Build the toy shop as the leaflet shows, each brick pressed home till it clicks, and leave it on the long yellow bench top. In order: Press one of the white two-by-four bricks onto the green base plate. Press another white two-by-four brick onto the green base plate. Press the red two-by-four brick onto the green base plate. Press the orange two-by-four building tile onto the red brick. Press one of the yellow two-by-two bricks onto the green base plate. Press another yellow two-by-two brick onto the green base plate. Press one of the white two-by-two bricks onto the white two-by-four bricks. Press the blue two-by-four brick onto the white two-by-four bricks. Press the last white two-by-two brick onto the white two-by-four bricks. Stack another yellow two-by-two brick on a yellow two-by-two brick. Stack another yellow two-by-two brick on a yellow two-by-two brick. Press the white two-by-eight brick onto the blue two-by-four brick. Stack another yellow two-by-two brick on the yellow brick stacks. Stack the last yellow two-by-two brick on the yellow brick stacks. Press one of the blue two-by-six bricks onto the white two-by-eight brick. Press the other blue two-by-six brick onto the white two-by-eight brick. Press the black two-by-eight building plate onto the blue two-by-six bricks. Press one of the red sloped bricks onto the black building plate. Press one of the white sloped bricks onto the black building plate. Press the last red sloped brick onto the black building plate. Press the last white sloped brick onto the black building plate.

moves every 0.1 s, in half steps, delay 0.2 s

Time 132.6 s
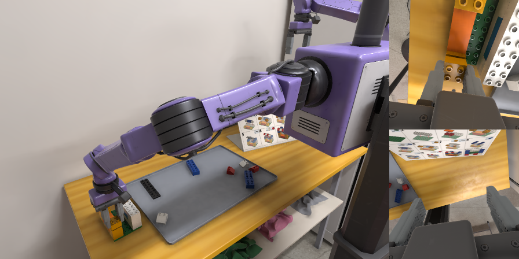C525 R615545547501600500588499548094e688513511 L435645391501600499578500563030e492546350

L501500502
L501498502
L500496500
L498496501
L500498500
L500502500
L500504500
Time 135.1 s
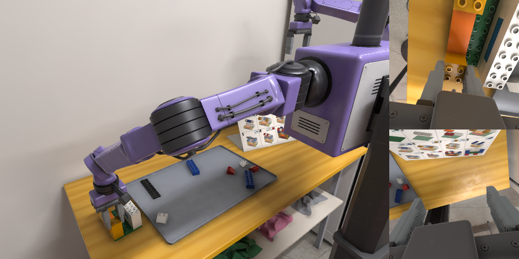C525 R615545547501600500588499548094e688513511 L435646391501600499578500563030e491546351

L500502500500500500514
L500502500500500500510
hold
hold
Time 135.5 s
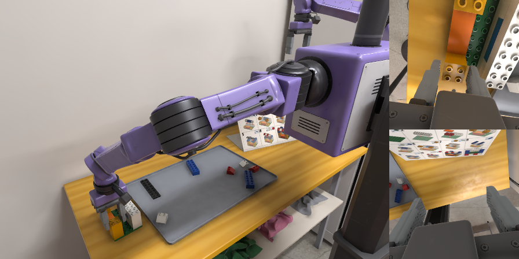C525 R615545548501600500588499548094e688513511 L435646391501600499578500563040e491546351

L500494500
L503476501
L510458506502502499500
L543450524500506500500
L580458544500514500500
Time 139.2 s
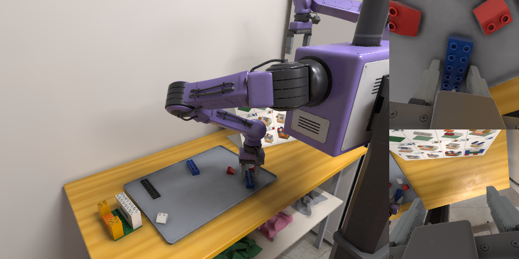C525 R615545548501600500588499548094e688513511 L551656458500600499600500491043e489559426

L500500500500500500469
hold
L500496500
L497476499
L488452495500502500500e481474479
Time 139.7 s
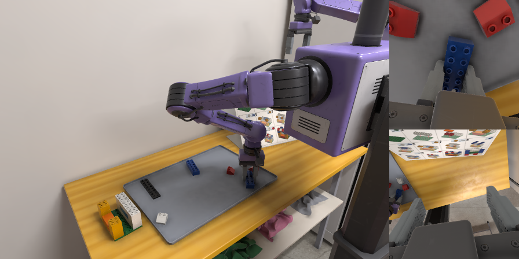C525 R615545548501600500588499548094e688513511 L551657458500600499600500491030e489560426

L449436483500508500500e462454441
L406438469500516500500e445446391
L364454456500524500500e445446352
L346470448500528500500e458456330
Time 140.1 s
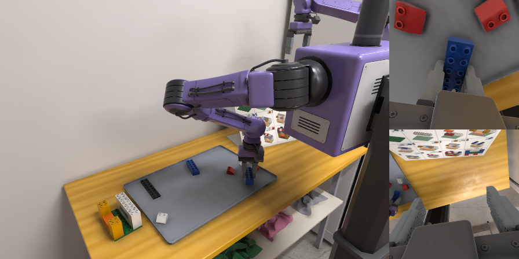C525 R615545548501600500588499548094e688513511 L549651457500600499600500490030e486556423

L336482444498530501500e478466328
L337484446498530501500
L337484446498530501500
L337484446498530501500
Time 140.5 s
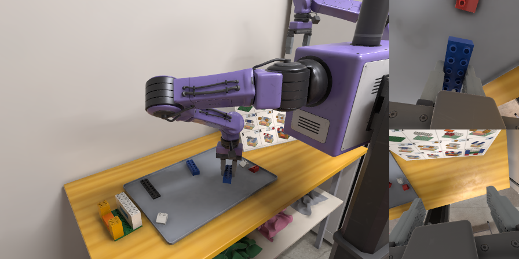C525 R615545547501600500588499548094e688513511 L521644448500600499596500473030e478547389

L336486444498530501500
L336488444498530501500
L336488444501530502500
L339486445501530502500
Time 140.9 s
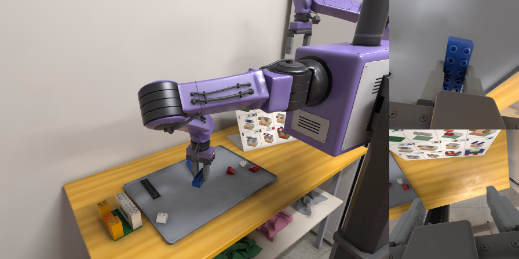C525 R615545548501600500588499548094e688513511 L494641439500600499590499457030e483545367

L339486445501528502500
L337486446498528501500
L337484448498530501500
L337484448498532501500
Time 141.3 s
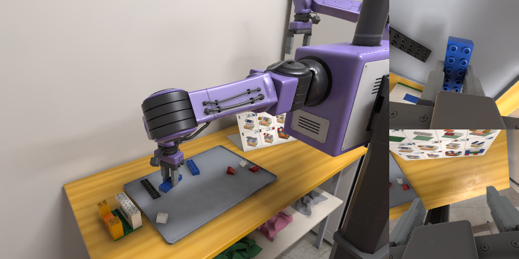C525 R615545547501600500588499548094e688513511 L467639430500600499581500442030e487545359

L338488447501534502500
L346494448501532502500
L375508459501524502500
L413520474
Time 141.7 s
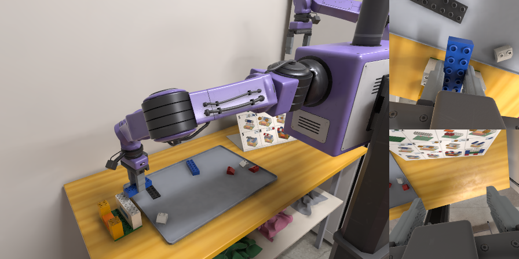C525 R615545548501600500588499548094e688513511 L439637421500600499569499428030e485544363

L454522487
hold
L497504499499500503500
hold
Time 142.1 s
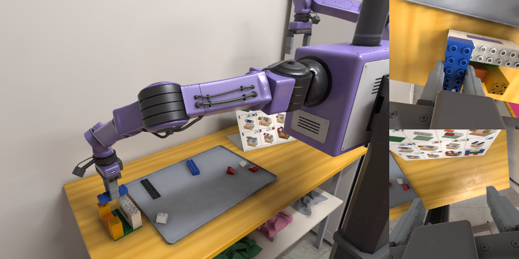C525 R615545548501600500588499548094e688513511 L425639417500600500563499422030e482544369

L502500499
hold
L500504500
L500508500
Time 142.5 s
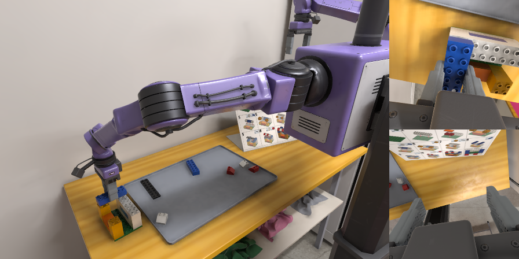C525 R615545547501600500588499548094e688513511 L424639416499600499563500422030e482544370

L501508497
L502508499
L500504500
hold
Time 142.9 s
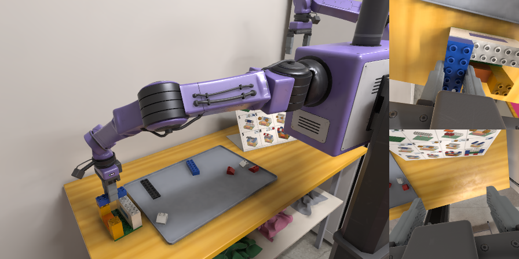C525 R615545548501600500588499548094e688513511 L424641416499600499563500422030e482544370

hold
hold
L500508500
L500516500
L500524500
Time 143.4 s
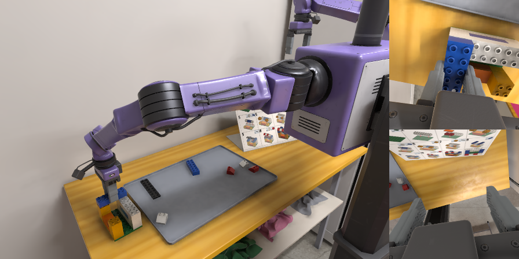C525 R615545548501600500588499548094e688513511 L424641416499600499563500422030e482544371

L500530500
L500530500
L500524500
L500514500
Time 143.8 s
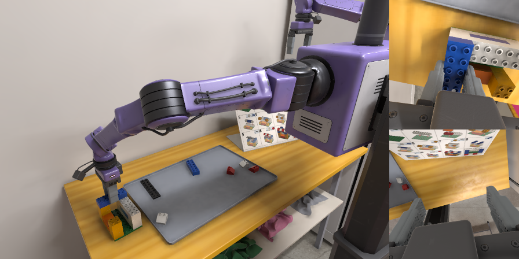C525 R616545547501600500588499548094e688513511 L424642416498600499563501422030e481544372

L500504500
L500502500
hold
hold
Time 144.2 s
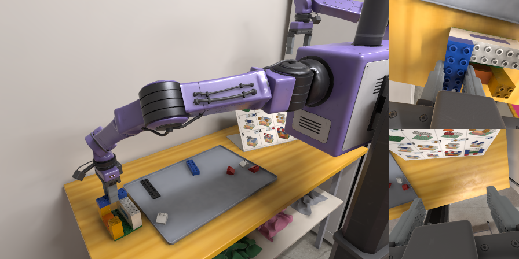C525 R615545547501600500588499548094e688513511 L424642416499600499563500422030e481544371

hold
L502502499500500500514
L500502500499500498510
hold
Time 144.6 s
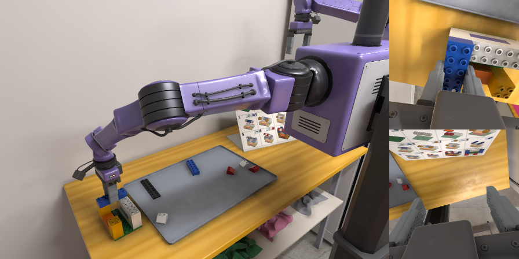C525 R615545547501600500588499548094e688513511 L424642416498600499563500422030e481544371

hold
hold
hold
L502488499
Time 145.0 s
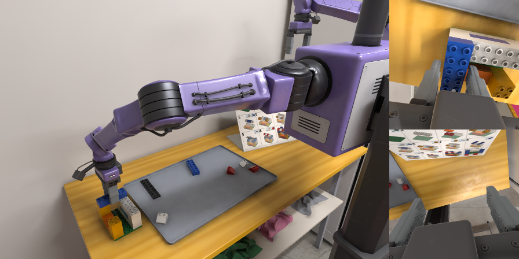C525 R615545548501600500588499548094e688513511 L424642417499600499563500422040e481544372

L503466501
L522450518500490500500
L551450549502474499500
L583466581500458500500
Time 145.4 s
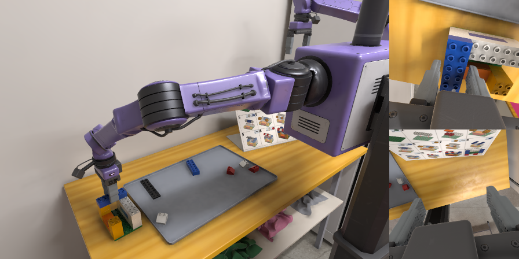C525 R615545548501600500588499548094e688513511 L425638417499600499564500423040e482544369

L604488602500454500500
L614504610500450500500
L617516613500444500500e487496549
L617520613500438500505e486498564
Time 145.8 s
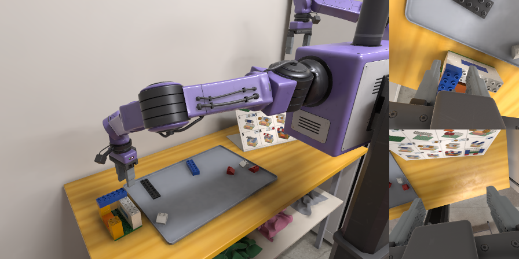C525 R615545547501600500588499548094e688513511 L440634432499600499581500441040e482543369

L619524612502434499500
L619524612502434499500
L619526612501434497497
Re500498500 L616526611501436497500e493498612
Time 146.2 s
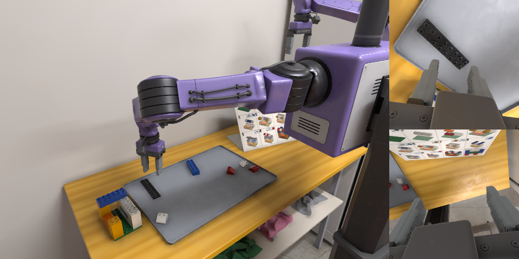C525 R615545547501600500588499548094e688513511 L461638450499600499597501475045e479542381

L616526611502434499500e501502619
L613528606502434499500e510508619
L605530599500438500500e518510616
L588536581502452499500
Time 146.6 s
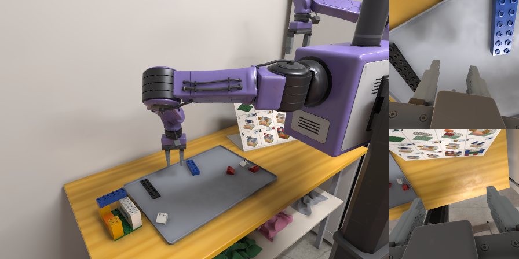C525 R615545548501600500588499548094e688513511 L481642469500600499599500513042e479542401

L562544559502472499500
L536540535502488499504
L515526514
L505510504502500499497
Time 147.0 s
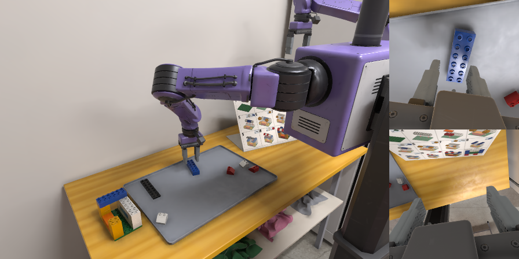C525 R615545548501600500588499548094e688513511 L493649481500600498594500534047e482545416

hold
hold
hold
hold
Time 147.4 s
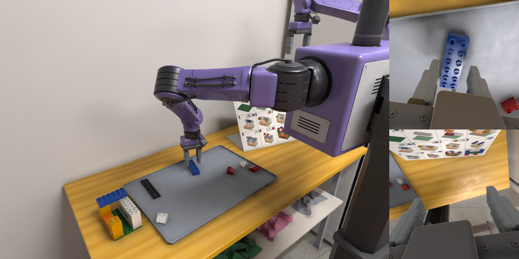C525 R615545547501600500588499548094e688513511 L494651481501600499594499534044e483546417

hold
hold
L496514498
L496528498
L498538497
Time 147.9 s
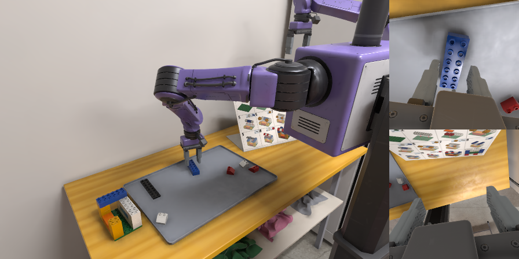C525 R615545548501600500588499548094e688513511 L494651481501600499594499534044e483546417

L499534498
L499522498
L499510498501500502460
L501502497501500502460
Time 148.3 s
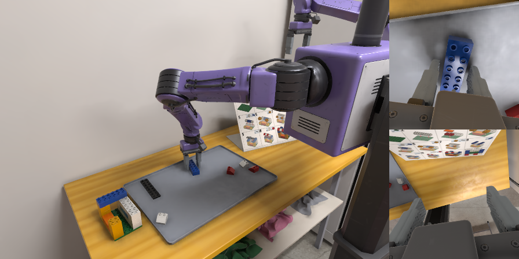C525 R615545548501600500588499548094e688513511 L494657481501600499594499534044e484549419

L502500499500500500469
hold
L500496500
L500478500
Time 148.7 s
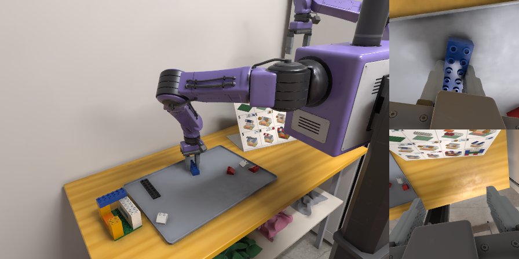C525 R615545547501600500588499548094e688513511 L494657481501600499594500534030e484549419

L495454496500498500500e489480476
L481438471500488500500
L464434442500474500500
L446444409498448501500
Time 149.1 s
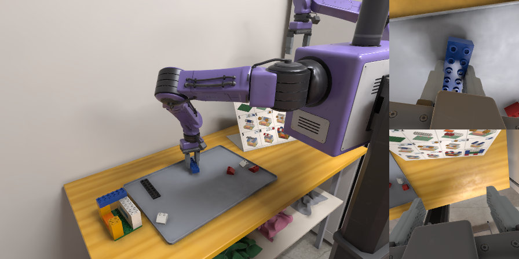C525 R615545548501600500588499548094e688513511 L493651480501600499594500535030e482546416

L434454393498426501500
L423464378497412499500e487486360
L418468369499408498500
L415470364499406498500
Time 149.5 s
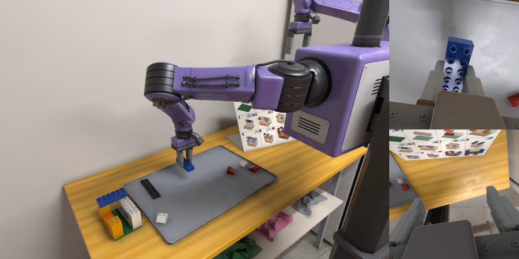C525 R615545547501600500588499548094e688513511 L483642463500600500575500566030e478540396

L414470362500404500500
L417472368498402501500
L419476371497404499500
L418476372497412499500e552534390
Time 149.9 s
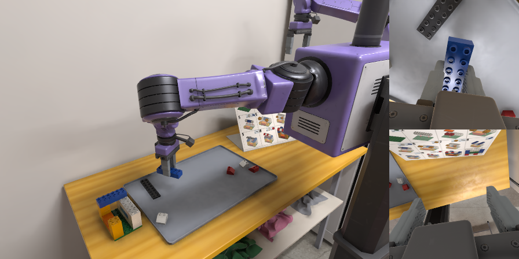C525 R615545547501600500588499548094e688513511 L470637441501600501529499596030e482543369

L414476370497420499500
L412476366498424501500
L414480365498424501500
L421488375498420501500
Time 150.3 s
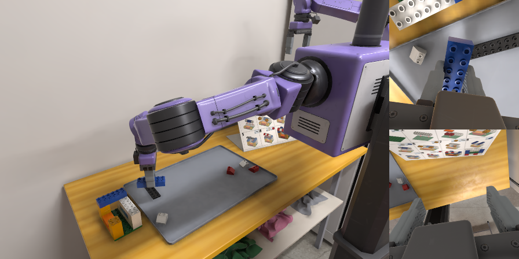C525 R615545548501600500588499548094e688513511 L456633420501600501480499598030e492549351

L432498389497422499500
L448512417498444501500
L464524442498470501500
L479524468
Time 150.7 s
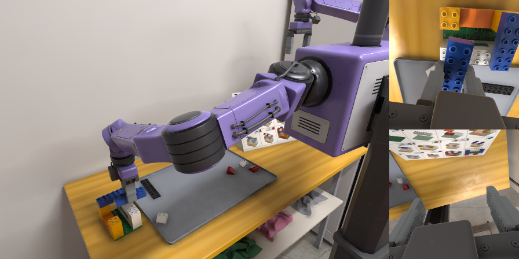C525 R615545547501600500588499548094e688513511 L445632401501600501440500580030e498551344

L491514484
hold
hold
hold
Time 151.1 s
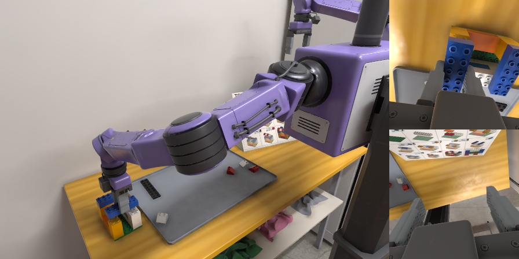C525 R615545548501600500588499548094e688513511 L442635397501600501437500578030e498551344

hold
Le497490502
Le493478504
Le490466506
Le485460511
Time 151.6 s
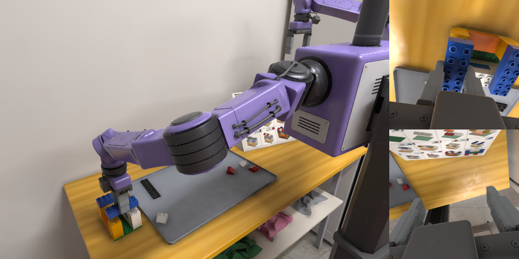C525 R615545548501600500588499548094e688513511 L442635397501600501437500578030e497550344

Le485464513
Le489466509
Le487472510
Le492470514
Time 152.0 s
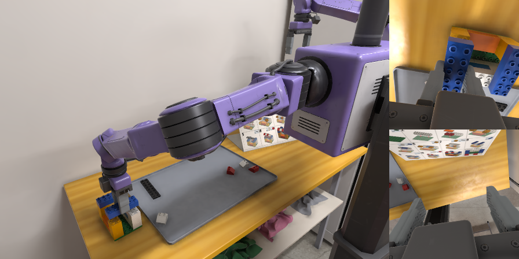C525 R615545548501600500588499548094e688513511 L442635397501600500437500578030e496545345

hold
Le494482510
hold
hold
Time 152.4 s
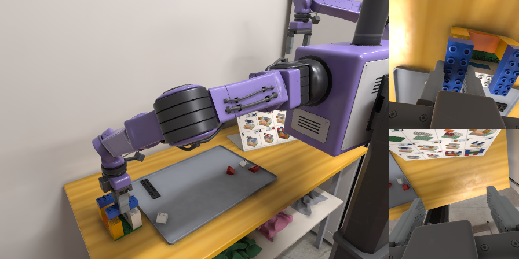C525 R615545548501600500588499548094e688513511 L442635397501600501437500578030e494539348

hold
hold
L501512502
L500526504
L500534504
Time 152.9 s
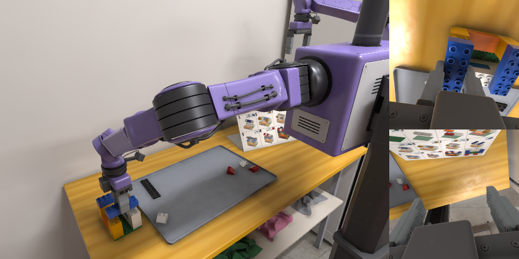C525 R615545548501600500588499548094e688513511 L442635397501600501437500578030e494539348

L499532503
L500522500
L500514500
hold
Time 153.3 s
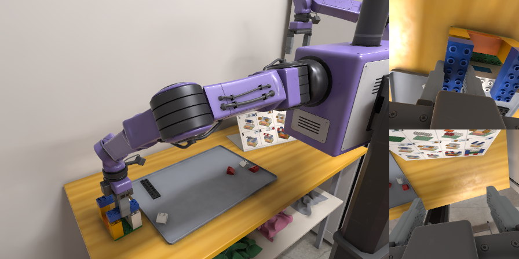C525 R615545548501600500588499548094e688513511 L442640398501600500437500578030e492540350

hold
hold
L500502500
hold
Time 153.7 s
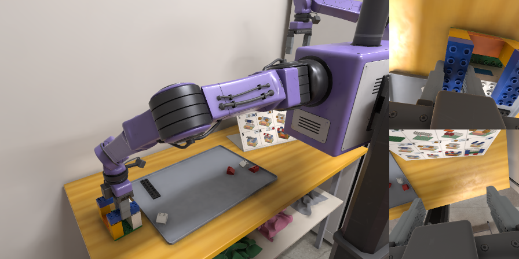C525 R615545548501600500588499548094e688513511 L442641398501600501437500578030e491540351

hold
L500500500
L500498500
L501496502
L503496501
L503498501
L502502499
L500504500
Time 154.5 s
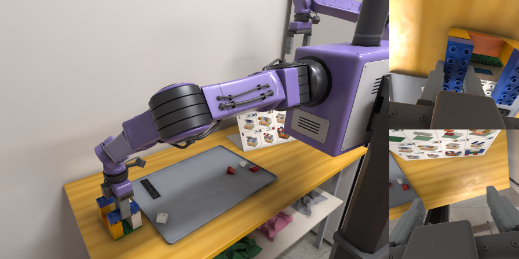C525 R615545548501600500588499548094e688513511 L442641398501600501437500578030e492540350

L500506500
hold
hold
hold
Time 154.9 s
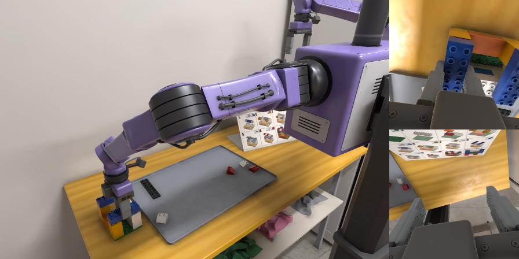C525 R615545548501600500588499548094e688513511 L442641398501600501437500578030e491540351

L500510500
L500518500
L500526500
L500530500
L500530500
hold
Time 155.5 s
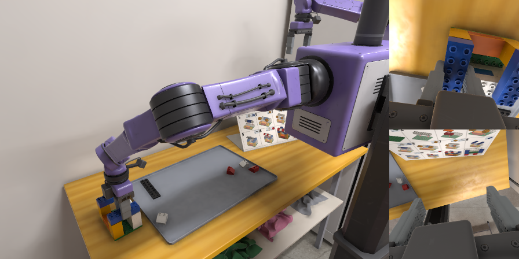C525 R616545547501600500588499548094e688513511 L442642398500600501437499578030e491540352

L500514500
L500504500
L500502500
hold
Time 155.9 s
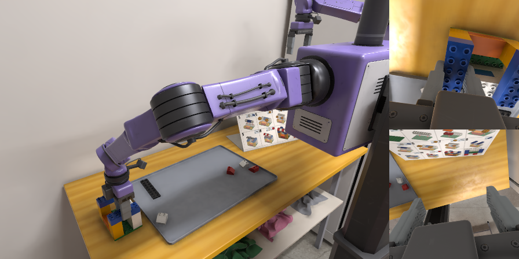C525 R616545547501600500588499548094e688513511 L442642398500600501437499578030e491540351

hold
hold
L502502499499500498514
L502502499499500498510
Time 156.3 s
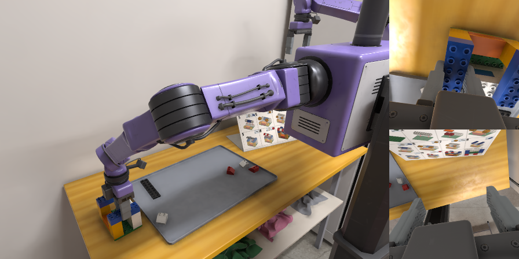C525 R615545548501600500588499548094e688513511 L442642398500600501437499578030e491540351

hold
hold
L501486502
L500464504
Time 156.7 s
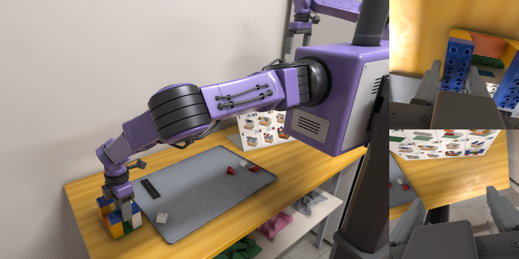C525 R615545548501600500588499548094e688513511 L442642398501600500437500578040e491540351

L502448520502512499500
L510450545502534499500
L515464567500560500500
L519480581500580500500
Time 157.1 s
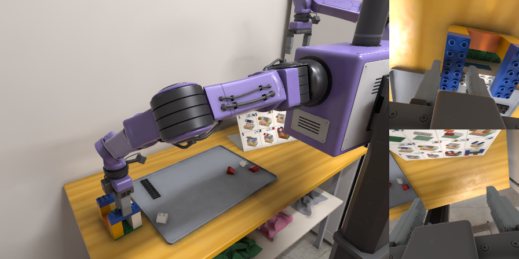C525 R615545547501600500588499548094e688513511 L443636401501600501442500582040e492540349

L518492589500592500505
L520498595500600500500
L521504596500602500500
L521510594500602500497
